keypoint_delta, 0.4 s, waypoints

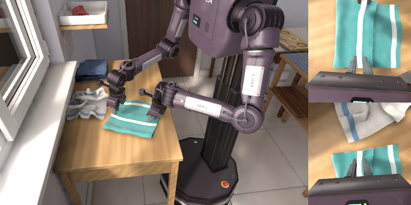R -190 763 863, -14 98 11, 31 -6 95, 17. L -18 763 807, -32 93 16, 32 -6 95, 17. Base. Camera 1577, 0 64 77, 100 0 0

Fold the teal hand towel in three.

R508485542494499486501500507 L513482543511504503505503482 B500500500
